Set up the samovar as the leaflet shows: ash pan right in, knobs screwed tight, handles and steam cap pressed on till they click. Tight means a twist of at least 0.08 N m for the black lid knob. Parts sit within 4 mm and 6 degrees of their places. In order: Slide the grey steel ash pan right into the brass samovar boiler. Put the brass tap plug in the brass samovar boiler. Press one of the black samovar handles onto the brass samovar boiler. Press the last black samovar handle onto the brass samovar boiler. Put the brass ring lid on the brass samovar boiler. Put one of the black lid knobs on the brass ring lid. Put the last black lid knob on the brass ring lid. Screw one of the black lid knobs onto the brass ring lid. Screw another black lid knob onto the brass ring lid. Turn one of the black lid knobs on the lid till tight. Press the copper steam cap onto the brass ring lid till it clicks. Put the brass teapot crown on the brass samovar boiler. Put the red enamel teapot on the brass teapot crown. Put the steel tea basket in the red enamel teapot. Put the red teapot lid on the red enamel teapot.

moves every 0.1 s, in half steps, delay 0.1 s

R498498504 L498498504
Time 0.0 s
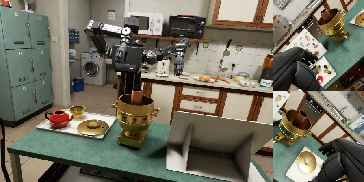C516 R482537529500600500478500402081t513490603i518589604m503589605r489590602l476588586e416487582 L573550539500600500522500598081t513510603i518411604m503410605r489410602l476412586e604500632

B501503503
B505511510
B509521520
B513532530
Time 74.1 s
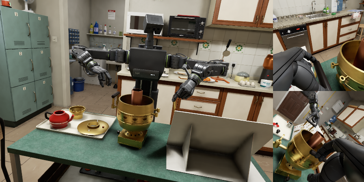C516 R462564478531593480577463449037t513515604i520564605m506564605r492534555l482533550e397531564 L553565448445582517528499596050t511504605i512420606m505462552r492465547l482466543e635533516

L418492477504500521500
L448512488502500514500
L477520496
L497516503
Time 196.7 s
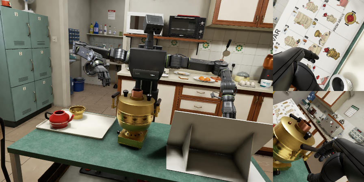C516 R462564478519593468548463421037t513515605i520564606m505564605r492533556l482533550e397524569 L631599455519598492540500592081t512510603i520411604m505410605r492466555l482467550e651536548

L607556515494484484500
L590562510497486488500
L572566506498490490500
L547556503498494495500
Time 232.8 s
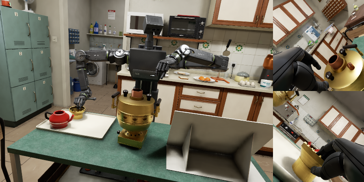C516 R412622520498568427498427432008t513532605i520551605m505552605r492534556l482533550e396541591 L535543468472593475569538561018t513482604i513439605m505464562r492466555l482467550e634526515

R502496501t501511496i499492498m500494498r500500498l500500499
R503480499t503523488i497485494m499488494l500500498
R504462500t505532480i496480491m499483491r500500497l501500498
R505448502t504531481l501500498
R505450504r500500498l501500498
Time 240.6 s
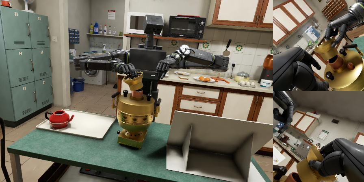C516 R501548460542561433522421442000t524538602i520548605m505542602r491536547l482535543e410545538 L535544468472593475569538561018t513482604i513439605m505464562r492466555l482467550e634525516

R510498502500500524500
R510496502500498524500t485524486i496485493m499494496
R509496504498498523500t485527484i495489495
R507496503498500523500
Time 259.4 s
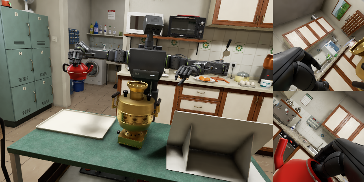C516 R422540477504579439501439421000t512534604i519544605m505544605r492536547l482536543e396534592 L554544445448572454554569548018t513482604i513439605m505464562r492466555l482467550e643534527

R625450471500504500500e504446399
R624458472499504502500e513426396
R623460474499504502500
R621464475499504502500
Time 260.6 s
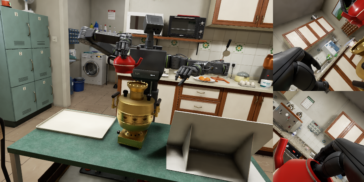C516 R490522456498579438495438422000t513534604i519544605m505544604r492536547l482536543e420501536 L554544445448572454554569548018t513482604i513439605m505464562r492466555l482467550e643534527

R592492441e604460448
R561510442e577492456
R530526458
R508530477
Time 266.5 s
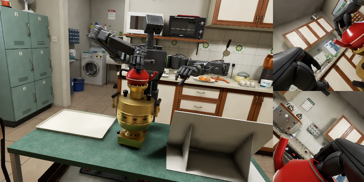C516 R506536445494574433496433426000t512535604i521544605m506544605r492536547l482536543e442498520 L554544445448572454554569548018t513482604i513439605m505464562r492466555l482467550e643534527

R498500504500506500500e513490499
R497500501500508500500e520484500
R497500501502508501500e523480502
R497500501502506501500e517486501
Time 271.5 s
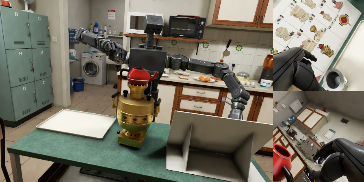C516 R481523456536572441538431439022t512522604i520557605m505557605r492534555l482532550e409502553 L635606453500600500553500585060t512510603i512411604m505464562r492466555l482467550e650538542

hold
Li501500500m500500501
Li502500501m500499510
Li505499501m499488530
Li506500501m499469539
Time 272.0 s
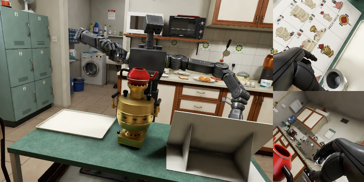C516 R482523455536572441538431439022t512522604i520557605m505557605r492534555l482532550e409502553 L635606453500600500553500585060t512510603i514411604m505464568r492466555l482467550e650538542

Lm501451531
Li503500500m501462514
Lm501476502
Lm501490499
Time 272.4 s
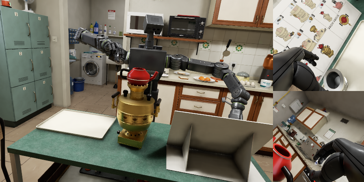C516 R482523455536572441538431439022t512522604i520557605m505557605r492534555l482532550e409502553 L635606453500600500553500585081t512510603i520411604m505418606r492466555l482467550e650538542

hold
L497506503t500496501i500506501m500504500
L498520504m500505500
L498538504t500495501m500505500
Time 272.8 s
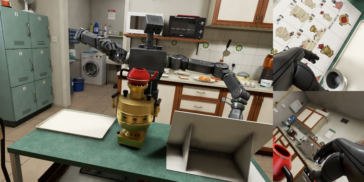C516 R482523455536572441538431439022t512522604i520557605m505557605r492534555l482532550e409502553 L635606453500600500553500585081t512509604i520413605m506412605r492466555l482467550e650538542

L498552504t500493501i500503500m500501500
L498552504t500498500i499500500m500501500
L498546504i500499500
L498534504t500497500i500505500m500506500e494506484
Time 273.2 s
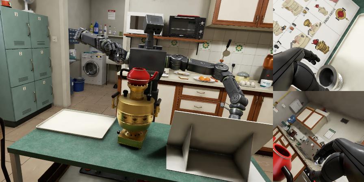C516 R481524455536572441538431439022t512522604i520557605m505557605r492534555l482532550e409502553 L635614453499600500553500585072t513502605i520418605m505417605r492466555l482467550e649541540

L499520502t500491500i500512500m500511500
L501508503t500489500i500512500m500512500
Lt500498500i500499500m499500500
Lt500497500i500500501m500501500l500500499
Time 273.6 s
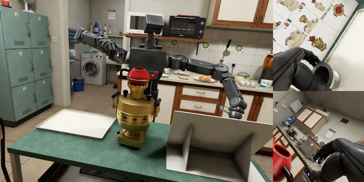C516 R482524455536572441538431439022t512522604i520557605m505557605r492534555l482532550e408502553 L635619453499600500553500585055t513495605i520427605m505427605r492466555l482467550e648541538

Lt500490500i500504500m500504499r500500498l500500498
Lt501481499i499511500m500510499l501500498
Lm500509499r500500497l501500498
L497488503t501483498i499509499m500510499l501499498
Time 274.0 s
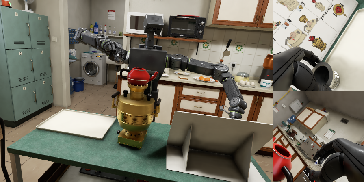C516 R482524455536572441538431439022t512522604i520557605m505557605r492534555l482532550e408502553 L635619453500600500553500585053t513493605i520427606m505427605r492466553l482467548e648541538

L498472504r500500498
L498456504r500500498l500500498
L500448504r500500498l500500498
L498456504
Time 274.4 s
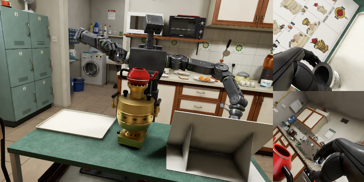C516 R482524455536572441538431439022t512522604i520557605m505557605r492534555l482532550e408502553 L635614454500600500553500585052t513493605i520428605m505428605r492466551l482467546e649540539

L498474504r500500498l500500498
L499488502
hold
Lr500499499l500499499
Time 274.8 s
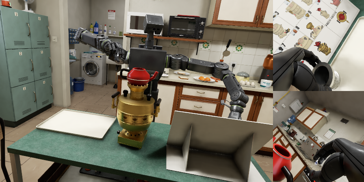C516 R482524455536572441538431439022t512522604i520557605m505557605r492534555l482532550e408502553 L635610454500600500553500585052t513493605i520428605m505428605r492466549l482467544e649539541

hold
L497492501
L497482501
L485466500t500482498r500499499l500499500
L467448496
L436438491
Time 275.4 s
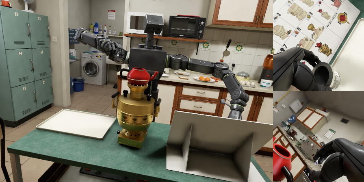C516 R482524455536572441538431439022t512522604i520557605m505557605r492534555l482532550e408502553 L635608454500600500553500585052t513493605i520428605m505428605r492465548l482466543e650538542

L405434486
L383438487
L376440488
L376442488500502500500
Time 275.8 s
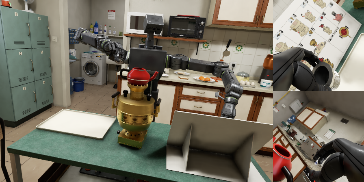C516 R482523455536572441538431439022t512522604i520557605m505557605r492534555l482532550e408502553 L620597451500600500552500585052t513493605i520428605m505428605r492465547l482465543e649537541

L379442487
L378440485e476490441
L378436483501500498500e469484433
L379430481e461480426
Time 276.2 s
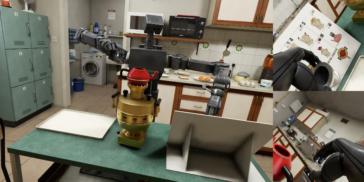C516 R481524455536572441538431439022t512522604i520557605m505557605r492534555l482532550e408502553 L602588449500600500553500585052t513493605i520428605m505428605r492465547l482465543e646536533

L379426481
L382420480501500498500
L387414482500500496500
L395408484
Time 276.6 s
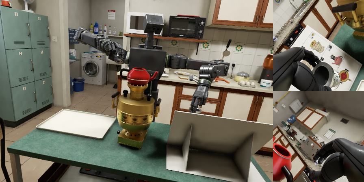C516 R481524455536572441538431439022t512522604i520557605m505557605r492534555l482532550e408502553 L578575445502600501553498585052t513493605i520428605m505428605r492465547l482465543e639533521

L405398486500500496500e432454432
L414392488502500496500e430446440
L418388487502500496500e427432448
L422388489e426416460
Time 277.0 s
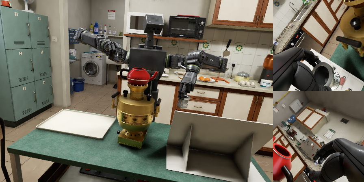C516 R481524455536572441538431439022t512522604i520557605m505557605r492534555l482532550e408502553 L562560442504600501553497585052t512493605i520428605m505428605r492465547l482465543e628525509

L423388490499500497500e424400475
L428386494e422394487
L431384498e420394497
L429382503499500502500e417402504
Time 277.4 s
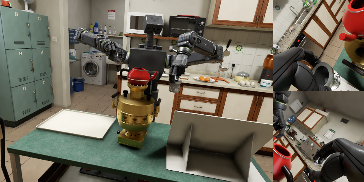C516 R481524455536572441538431439022t512522604i520557605m505557605r492534555l482532550e408502553 L547538440506600503553495585052t512493605i520428605m505428605r492465547l482465543e615509504

L422386509e408406509
L413394518e403414516
L404408527499500502500e405426517
L396434541e408438520
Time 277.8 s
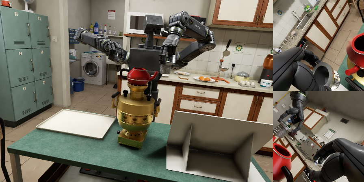C516 R481524455536572441538431439022t512522604i520557605m505557605r492534555l482532550e409502553 L533518441506600503553494585052t512493605i520428605m505428605r492465547l482465543e599492505

L387462552e413454518
L391494557e426470513
L407520550
L438534536
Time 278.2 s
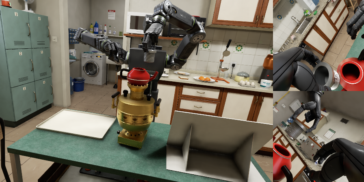C516 R481524456536572441538431439022t512522604i520557605m505557605r492534555l482532550e409502553 L514510448506600503553495585052t512493605i520428605m505428605r492465547l482465543e584483509

L469538521
L491528511
L502516505
hold
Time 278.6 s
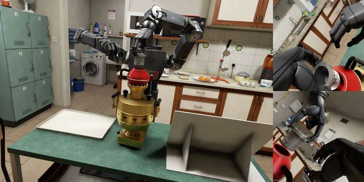C516 R481524455536572441538431439022t512522604i520557605m505557605r492534555l482532550e409502553 L505516453505600503553495585052t512493605i520428605m505428605r492465547l482465543e581483509

hold
L501498503
hold
hold
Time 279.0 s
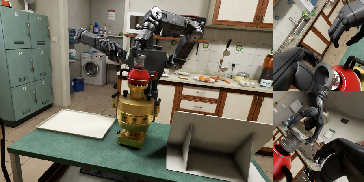C516 R481524456536572441538431439022t512522604i520557605m505557605r492534555l482532550e408502553 L505517453505600503553495585052t512493605i520428605m505428605r492465547l482465543e581483508

L505500504497500501500
L506502505
hold
L504504502
L504512502
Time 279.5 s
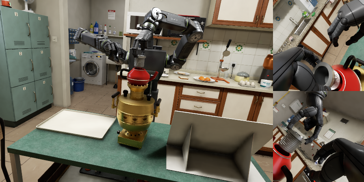C516 R481524455536572441538431439022t512522604i520557605m505557605r492534555l482532550e408502553 L505517453505600502553496585052t512493605i520428605m505428605r492465547l482465543e582483509

L502522501
L503530503
L503538503
L504546502e505508494
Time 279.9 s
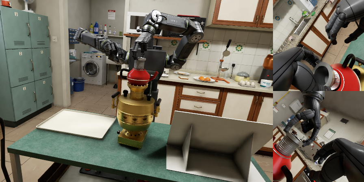C516 R481524455536572441538431439022t512522604i520557605m505557605r492534555l482532550e408502553 L505521453505600501553496585052t512493605i520428605m505428605r492465547l482465543e583483508

L503554499t502482498r499499499
L502544496t502481497i500510500m500511498
L501530498t502484498i500508500m500509498
Lt501487499i500506500m500508499
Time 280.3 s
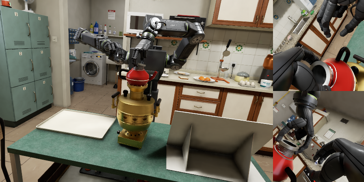C516 R481524456536572441538431439022t512522604i520557605m505557605r492534555l482532550e409502553 L506528453505600501553496585048t512491604i520431605m505430605r492464547l482465543e584485507

Lt501490499i499504500m500506499
Lt500492500i499503500m500504500
Lt500493500i500502500r500500501
Lt500494500m500503500r500501502l501501501
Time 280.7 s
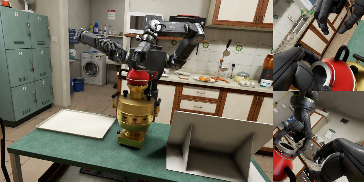C516 R481523456536572441538431439022t512522604i520557605m505557605r492534555l482532550e408502553 L506530453505600501553496585048t513492604i520431605m505431605r491464547l482465543e584485506

L502500501t500489499m500504499
L500500500t500487499i499503500m500505499
L498500499t500486499i499504500r500499499l500500499
Lt500488499l500499499
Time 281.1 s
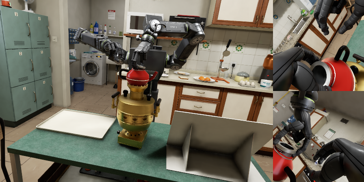C516 R481524456536572441538431439022t512522604i520557605m505557605r492534555l482532550e408502553 L506530453505600501553496585048t513492605i520432605m505431605r491465549l482466544e584485506

Lt500489499i500503500
Lt500490499
hold
Lt500491499m500504499
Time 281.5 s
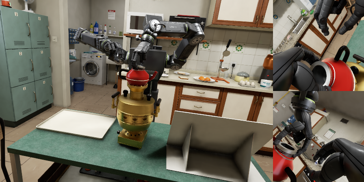C516 R481523456536572441538431439022t512522604i520557605m505557605r492534555l482532550e409502553 L505530453505600502553496585048t513492604i520432605m505431605r491464548l482465543e583486506

L503500503t500492500i500502500
L506500507l500501501
L508498510t500493500m500503500r500501501
L508498510t500490500m500504500
L507496510t500488499i499504500m500505499
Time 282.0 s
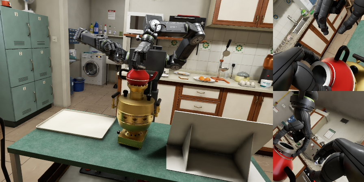C516 R481524455536572441538431439022t512522604i520557605m505557605r492534555l482532550e408502553 L506530453505600501553496585049t513492605i520431605m505430605r491464548l482466544e584485506

Lt500487499i499505500m500507499r500499499l500499500
Li499506500l500499499
Lt500489499
L504498502t500490499i500505500m500506499
Lt500491499
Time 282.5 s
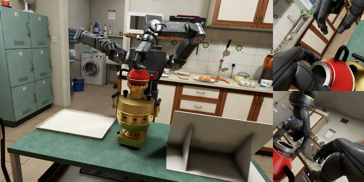C516 R481524455536572441538431439022t512522604i520557605m505557605r492534555l482532550e408502553 L506530454505600502553496585048t513491605i520431605m505430605r491464547l481465543e585485507

Li499504500
hold
L507500503t500492500i499503500
Lm500505500
hold
Lt500489499i500504500m500506499l501500501
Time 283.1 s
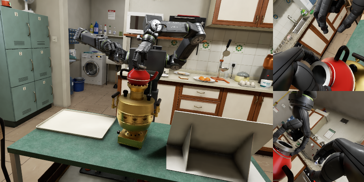C516 R481524456536572441538431439022t512522604i520557605m505557605r492534555l482532550e408502553 L507530454505600502553496585049t513492605i520431606m505430605r491464547l481465543e585485507

Lt501486498i500506499m500507498l501500500
Lt501485498m500508498
Lt500489499i499505500m500507499
L503500503t500492499i499503500m500505499
L501502503t500494499m501504499
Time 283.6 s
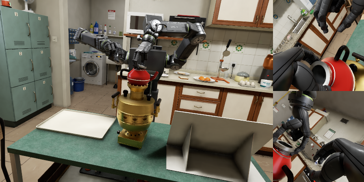C516 R481524455536572441538431439022t512522604i520557605m505557605r492534555l482532550e408502553 L507530454505600502553496585048t513491604i520431605m505430605r492464547l482465543e585485507

L501502503500502500500t500494500i500503500r500501501l500501501
L502502501500506500500m500504500
L504502502500508500500r500501502l500501502
L504502502500510500500t500491500r500500501
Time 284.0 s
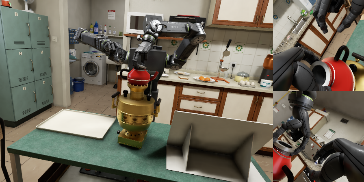C516 R481523456536572441538431439022t512522604i520557605m505557605r492534555l482532550e408502553 L507530454505600501553496585049t513492604i520431605m506430605r492464548l482465543e586485507

L501502503500510500500t500489499i499504500m500505499l501500500
L501502503502510501500m500506499r500499499l500499499
Lr500499498
Lt499490499l500499499
